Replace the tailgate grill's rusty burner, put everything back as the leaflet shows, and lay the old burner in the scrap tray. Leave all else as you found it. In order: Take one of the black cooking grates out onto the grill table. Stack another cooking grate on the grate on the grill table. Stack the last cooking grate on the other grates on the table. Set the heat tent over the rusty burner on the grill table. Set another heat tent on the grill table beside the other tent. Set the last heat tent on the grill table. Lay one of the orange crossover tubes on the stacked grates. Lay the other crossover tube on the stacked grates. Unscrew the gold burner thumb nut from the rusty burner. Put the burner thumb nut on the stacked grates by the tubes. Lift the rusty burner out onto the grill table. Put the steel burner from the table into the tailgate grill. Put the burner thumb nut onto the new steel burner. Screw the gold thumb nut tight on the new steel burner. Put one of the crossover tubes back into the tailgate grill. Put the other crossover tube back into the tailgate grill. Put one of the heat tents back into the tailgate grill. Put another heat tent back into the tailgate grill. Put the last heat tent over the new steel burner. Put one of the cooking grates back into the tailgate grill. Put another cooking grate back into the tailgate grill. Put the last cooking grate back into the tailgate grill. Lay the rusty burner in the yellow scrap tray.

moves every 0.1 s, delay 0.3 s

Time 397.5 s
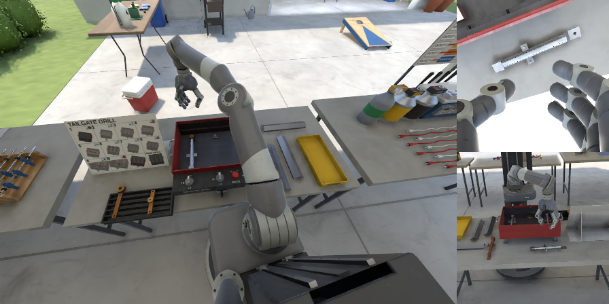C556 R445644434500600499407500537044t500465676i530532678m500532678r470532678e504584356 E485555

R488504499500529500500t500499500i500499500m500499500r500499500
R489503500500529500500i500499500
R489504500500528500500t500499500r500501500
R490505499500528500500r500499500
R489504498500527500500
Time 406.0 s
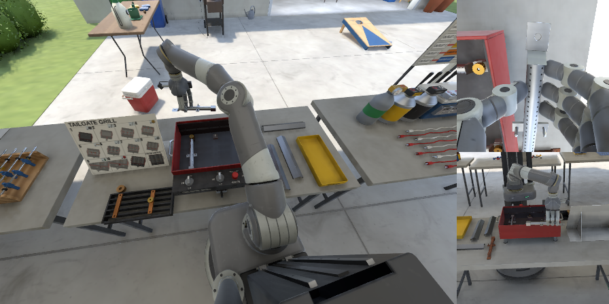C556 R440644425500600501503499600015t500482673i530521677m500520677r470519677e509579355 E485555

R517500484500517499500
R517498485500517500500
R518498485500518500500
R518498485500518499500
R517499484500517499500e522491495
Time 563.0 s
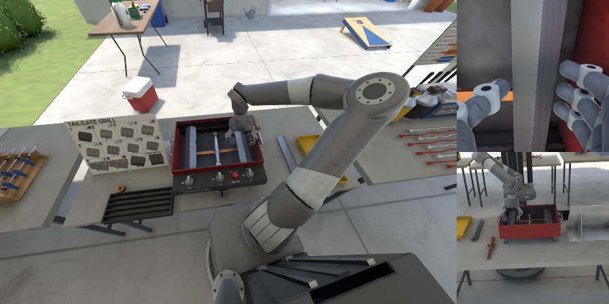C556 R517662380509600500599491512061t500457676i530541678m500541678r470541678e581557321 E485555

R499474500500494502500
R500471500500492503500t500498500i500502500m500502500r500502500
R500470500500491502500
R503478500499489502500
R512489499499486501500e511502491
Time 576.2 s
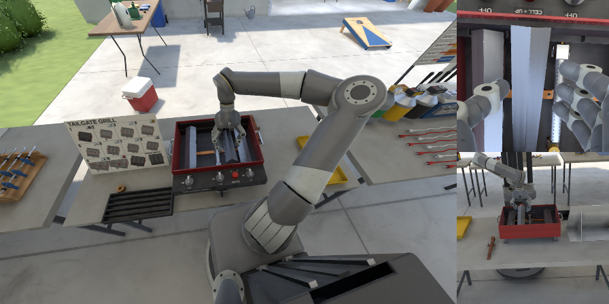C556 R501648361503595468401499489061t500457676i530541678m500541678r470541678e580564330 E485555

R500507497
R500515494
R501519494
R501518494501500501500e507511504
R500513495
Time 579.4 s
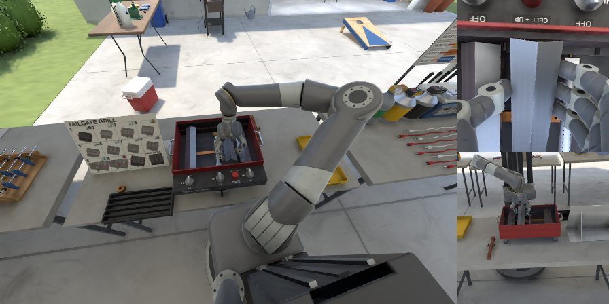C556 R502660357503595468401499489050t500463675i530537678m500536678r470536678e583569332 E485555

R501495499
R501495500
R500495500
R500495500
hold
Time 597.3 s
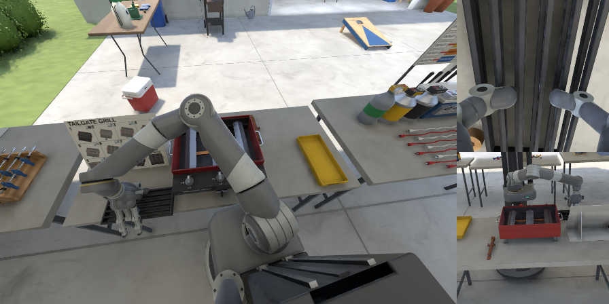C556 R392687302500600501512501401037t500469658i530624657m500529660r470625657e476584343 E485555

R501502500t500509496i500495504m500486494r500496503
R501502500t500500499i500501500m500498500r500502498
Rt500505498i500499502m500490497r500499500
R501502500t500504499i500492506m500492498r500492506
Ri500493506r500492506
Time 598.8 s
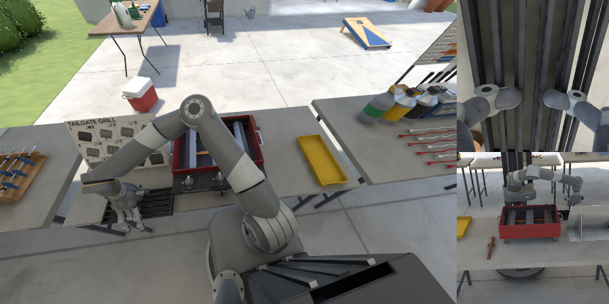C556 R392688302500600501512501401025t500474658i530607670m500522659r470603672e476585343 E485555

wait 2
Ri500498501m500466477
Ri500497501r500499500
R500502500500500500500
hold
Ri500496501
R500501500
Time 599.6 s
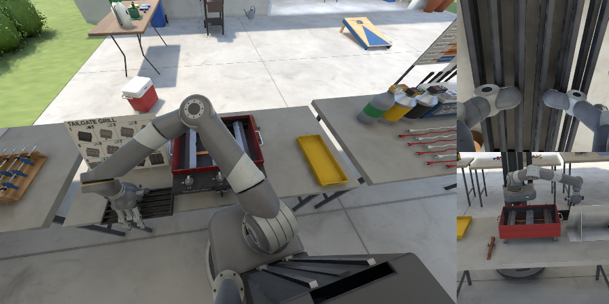C556 R392688302500600501512501401025t500474658i530599675m500522660r470595676e476585343 E485555

R500500500
R500499500
R500498500
hold
R500497500
R500496500e501502502
R500495500
R500494500
R500493500
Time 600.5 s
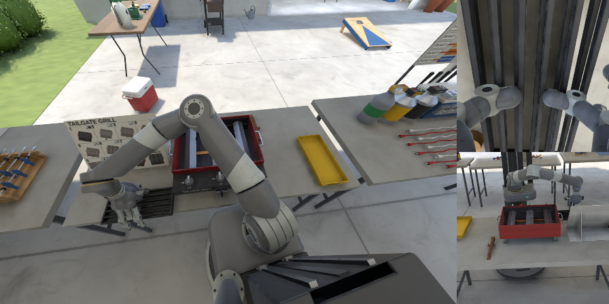C556 R393687302500600501512501401025t500474659i530594676m500522661r470594676e476585343 E485555

R500492500
R500491500t500523485
R500490500
R501488500
R501488500
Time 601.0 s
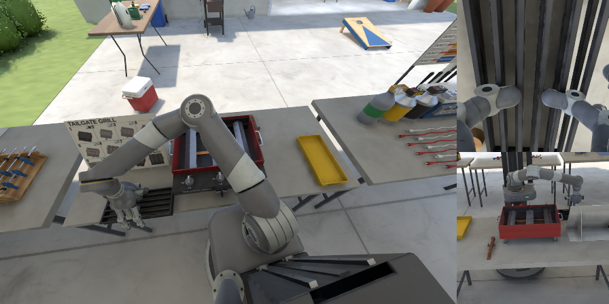C556 R393686302501600501512500401024t500473660i530594676m500520661r470594676e477584343 E485555

R501490499
R500491499
R500491500
hold
hold
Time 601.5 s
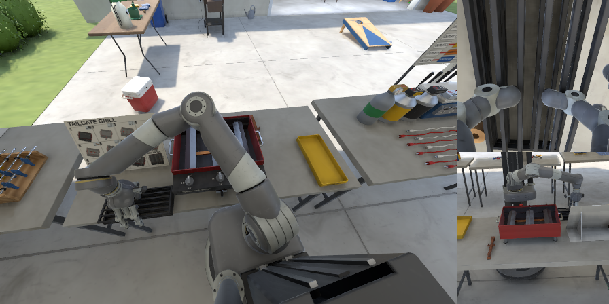C556 R393682302501600501512500401024t500473660i530594676m500521661r470594676e478582342 E485555

hold
R502488499501500501500
R503479499502500501500
R503476499503500501500
R503478500503501501500e505489498
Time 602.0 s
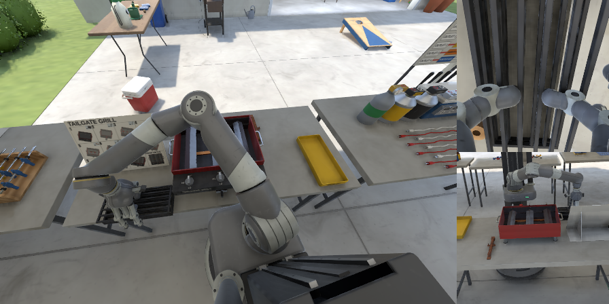C556 R393680302501600501512501401024t500473660i530594676m500520661r470594676e479580342 E485555

R503478500502501501500
R503477501502500501500
R504475501501501501500
R504473500500502500500
R504473501500502500500
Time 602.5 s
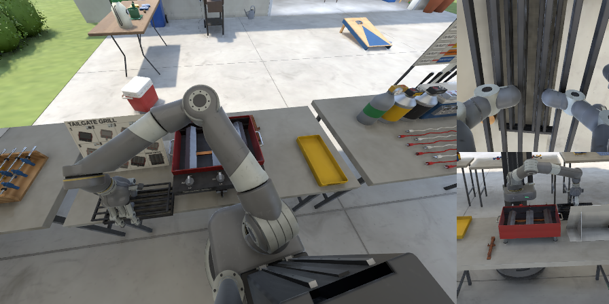C556 R394670302499600505511505401024t500473660i530594676m500521661r470594676e482574340 E485555

R504473501500502500500
R505473502500502500500
R506474503501503500500
R511480505501507500500t500524484m500468478e513492500
R518486508500511500500
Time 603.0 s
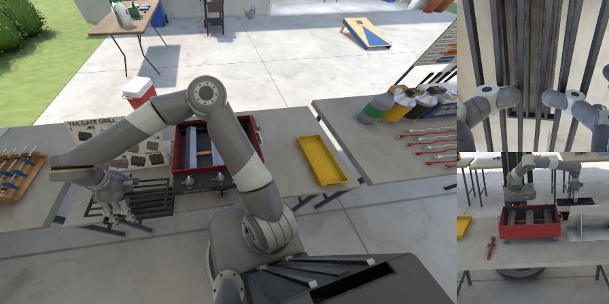C556 R396657303498600505508506400024t500473660i530594676m500521661r470594676e487566338 E485555

R522489510499512500500
R522489509500512500500
R521489509500512500500
R521489510500513500500
R521489511500513499500
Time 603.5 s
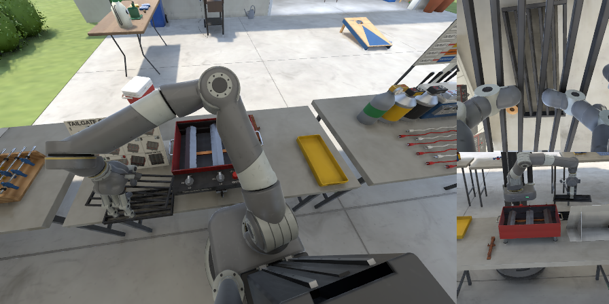C556 R404649307499600506491506401024t500474660i530594676m500521661r470594676e497561339 E485555

R521490511500512499500e520494502
R520492512500512500500
R520495516500513500500
R519496516500513500500
R519496516500513500500
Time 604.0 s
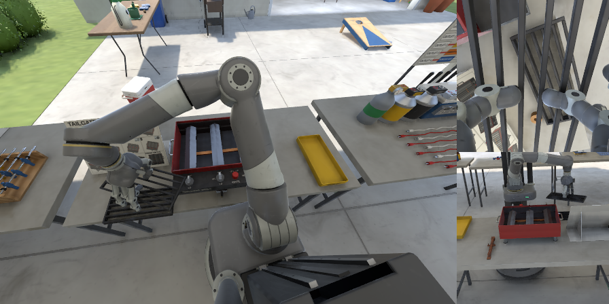C556 R416645313501600506468506406024t500474660i530594676m500521661r470594676e509557340 E485555

R520496516500513499500
R520495517500513499500e519498501
R519496517500513500500
R519498518500513500500
R519497518501512499500
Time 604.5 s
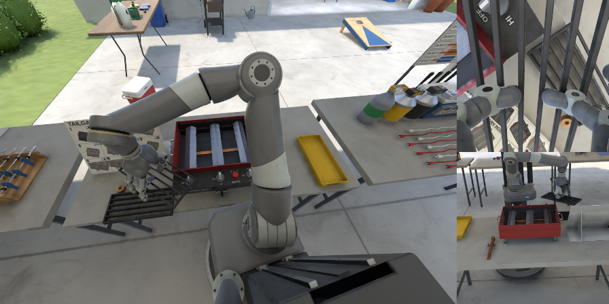C556 R427644322502600505444506417024t500474660i530594676m500521661r470594676e521555341 E485555

R519496518501512499500
R519496517500513500500
R520496516500513500500
R520496516500513500500e520500499
R521497517500513500500
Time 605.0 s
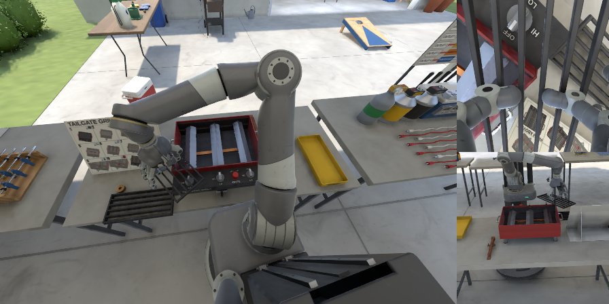C556 R438644332504600505426506433024t500474660i530594676m500521661r470594676e532554340 E485555

R527498519500510499500
R533498520500508499500
R536497520501507500500
R537497521501506500500e534502491
R536496521500506499500
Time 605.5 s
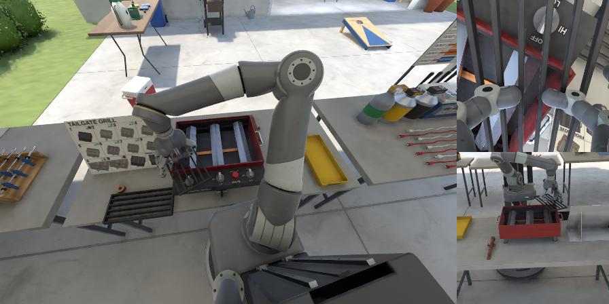C556 R451644342505600503413506452024t500474660i530594676m500521661r470594676e546554338 E485555

R536497521500507499500
R537497521500507500500
R538497521500507500500
R538498521500507499500e526503486
R537498520500507499500
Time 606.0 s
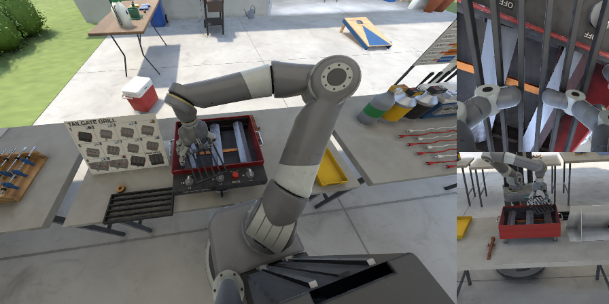C556 R471644353505600503407506463024t500474660i530594676m500521661r470594676e565554331 E485555

R536497520501506499500
R536497520501506499500
R535498520500507499500
R534498521500507500500e516503489
R529498518501505500500
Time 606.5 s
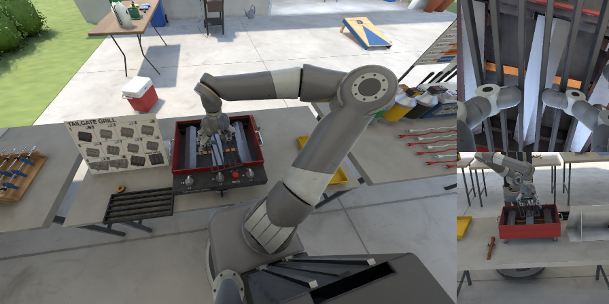C556 R492644365505600502403505476024t500474660i530594676m500521661r470594676e578556323 E485555

R524500513501503499500
R520501512500502499500
R519501513500502499500
R521502513500502499500
R519502511501502500500e508506496
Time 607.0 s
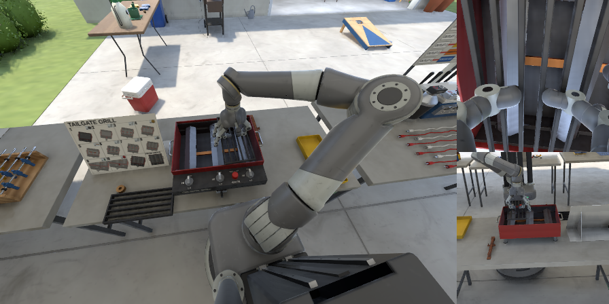C556 R509646374505600501401506485024t500474660i530594676m500521661r470594676e585558318 E485555

R511505506
R504508501
R500505499
hold
hold
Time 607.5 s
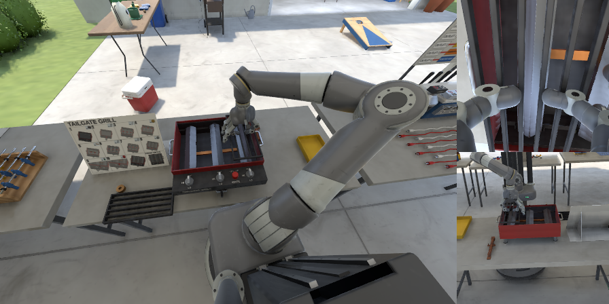C556 R517649380505600501401505488024t500474660i530594676m500521661r470594676e588560317 E485555

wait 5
R500497499
hold
hold
hold
R500496500
R501496500501500501500
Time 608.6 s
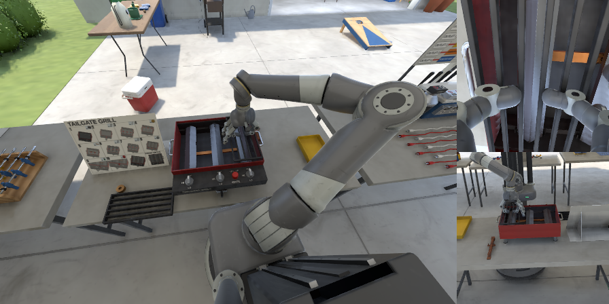C556 R518651380506600501401506488024t500474660i530594676m500521661r470594676e588560317 E485555

R501497501502500502500
R501498501
R500500500501500501500
R500502500
R500502499
R500502499
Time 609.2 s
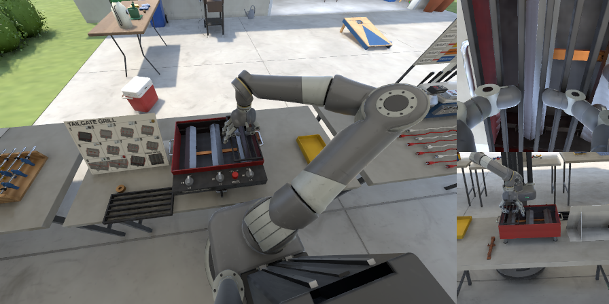C556 R518651380503600503401504488024t500474660i530594676m500521661r470594676e590561316 E485555

hold
hold
hold
R500498500
R500499500
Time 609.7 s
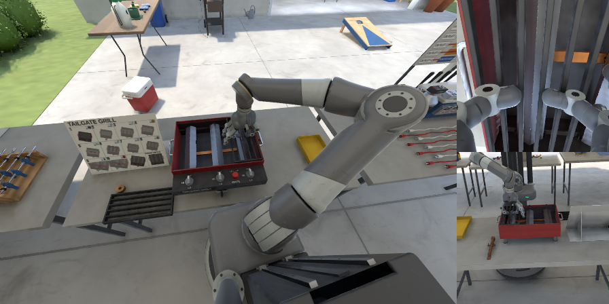C556 R518653380503600503401504488024t500474660i530594676m500521661r470594676e590562317 E485555

R500500499
R500500499
R500500499
R499499500
hold
hold
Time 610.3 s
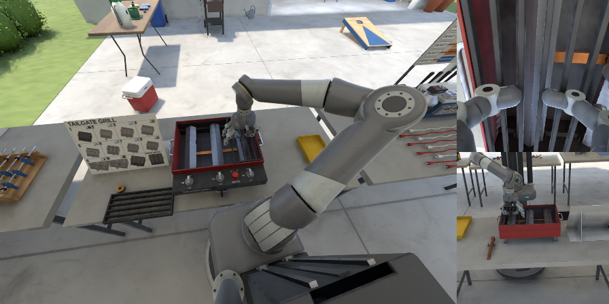C556 R518655380503600504401504488024t500474660i530594676m500521661r470594676e591563317 E485555

hold
R501500499t500513493m500482490
Rt500499500m500499500
Rt500498500m500501500
Rt500497500m500503500
hold
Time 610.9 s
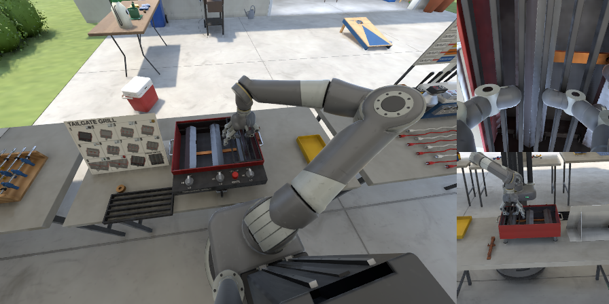C556 R518655380503600504401504488024t500474660i530594676m500521661r470594676e591563318 E485555

Rt500499500i500507497r500507497
Rt500496499i500518490m500506499r500516491
Rt500497498i500518490r500517491
Ri500516490m500504499r500516490
Rt500499499i500512492r500514490
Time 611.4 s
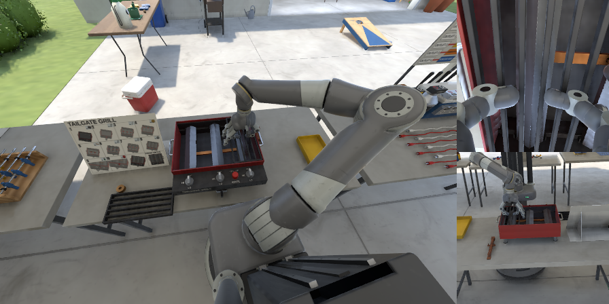C556 R518655380503600504401504488030t500471660i530601673m500525661r470601673e591563317 E485555

Ri500510493r500512491
Ri500508493r500509493
R499498500t500499500i500505496m500501500r500505496
R499494500i500503497
R500494500
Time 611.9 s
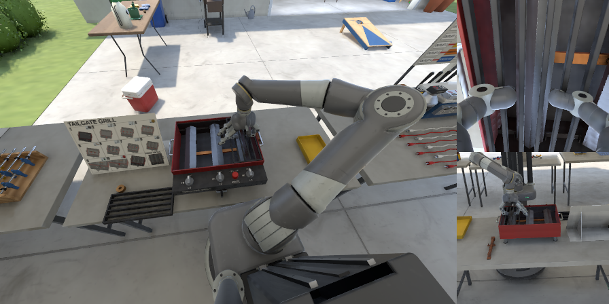C556 R518655380503600504401504488037t500469658i530621660m500528660r470623658e591563317 E485555

R500497500
R500499501
hold
hold
R493491497499499501500
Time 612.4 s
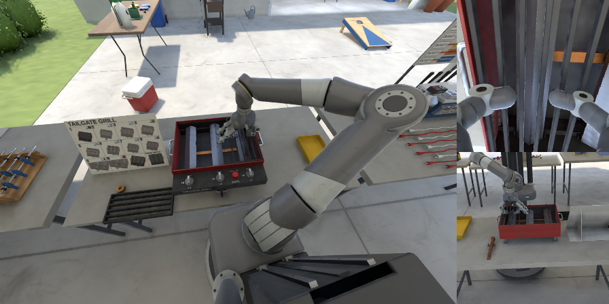C556 R518653380503600504401504488038t500468658i530624657m500529660r470624657e590562317 E485555

R486481493498498502500
R483476492498498502500e494495501
R482478492497497501500
R473488486498495501500
R462496478499492500500
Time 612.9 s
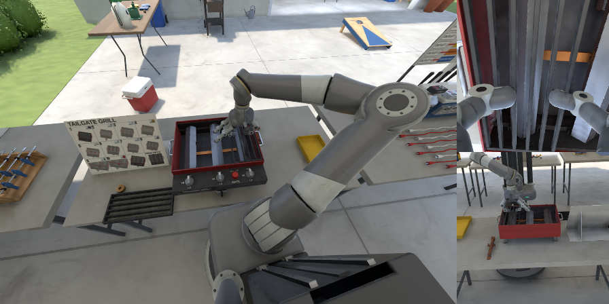C556 R513646378501600502401501486038t500468658i530624657m500529660r470624657e589560317 E485555

R459499474500491500500e484498516
R459499475500491500500
R460499476500491501500
R459498475500491501500e478499516
R459497475499491501500
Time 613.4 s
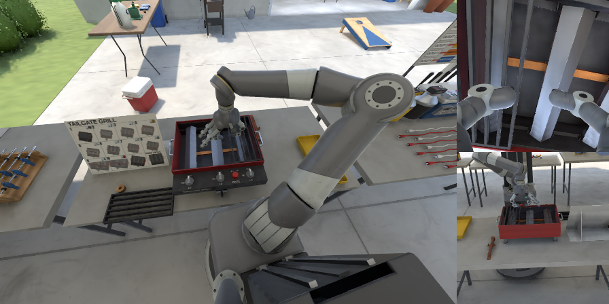C556 R493643367501600500404501472038t500468658i530624657m500529660r470624657e580558323 E485555

R459497476499491501500
R459499476500491501500e471499517
R460500475500491500500
R460499475500491500500
R459498475500491501500e466500514
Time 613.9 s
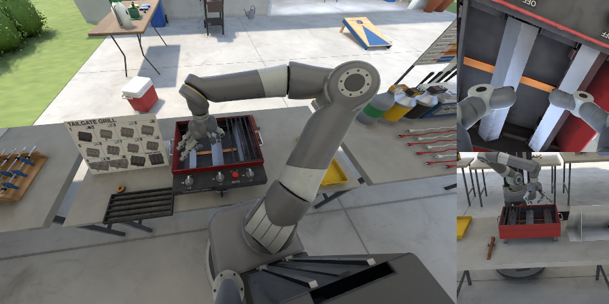C556 R470642353501600500411501455038t500468658i530624657m500529660r470624657e565556332 E485555

R458498475499491501500
R459500476499491501500
R463504476500488501500
R468508476500484501500e468507511
R470509477500483501500
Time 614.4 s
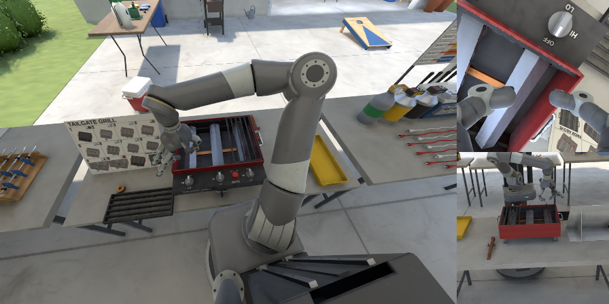C556 R447642339501600500420501441038t500468658i530624657m500529660r470624657e543554339 E485555

R469509478500483501500
R468508478500483501500
R469507478500483501500e466509505
R469507477500483501500
R468508476500483501500
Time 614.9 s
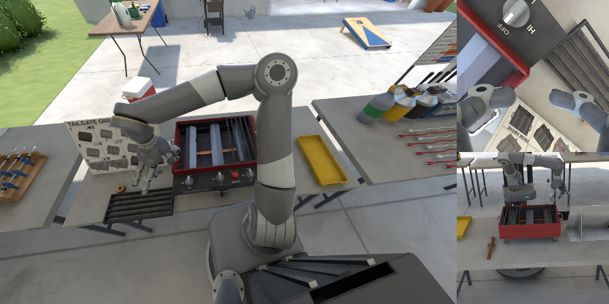C556 R429647327501600500442501418038t500468658i530624657m500529660r470624657e524557343 E485555

R467508476500483501500
R468510478499483501500e465512499
R471519481499483501500
R473529484500484501500
R473535486501484501500e466524501
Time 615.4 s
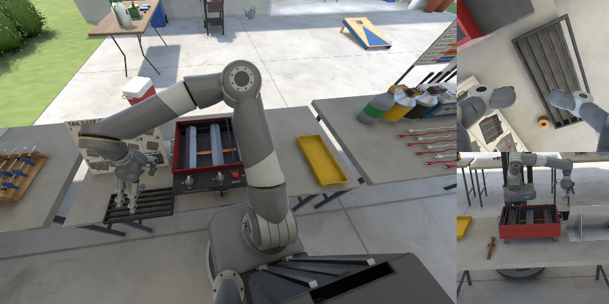C556 R411651314501600500472500404038t500468658i530624657m500529660r470624657e503562343 E485555

R473536487500484501500
R473535487500484501500
R476533487500485501500
R485530492500491501500e482521500
R496528498500497501500
